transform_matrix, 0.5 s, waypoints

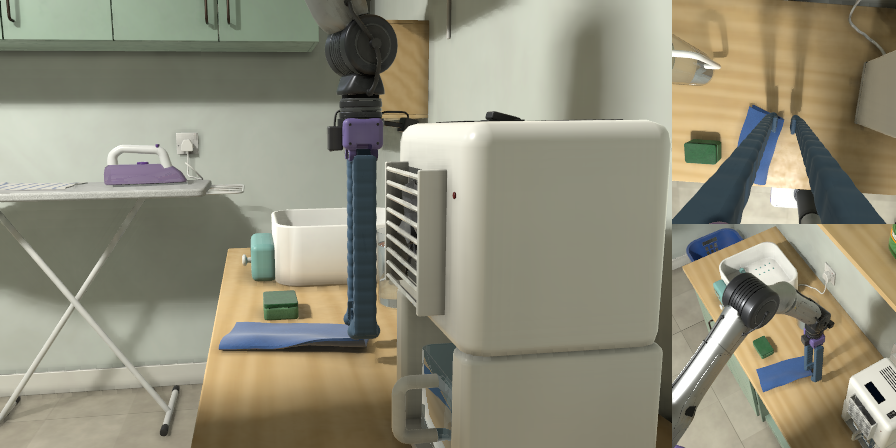R 227 -717 62, 0 0 -100, -100 5 0, 34. Camera -682 -554 357, 98 -13 -16, -14 -99 -1
matrix: -0.050 -0.999 0.004 0.227 -0.999 0.050 0.001 -0.717 -0.001 -0.004 -1.000 0.062; gripper: 0.034

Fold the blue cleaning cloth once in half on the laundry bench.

matrix: -0.051 -0.999 0.001 0.212 -0.999 0.051 0.006 -0.693 -0.006 -0.001 -1.000 0.151
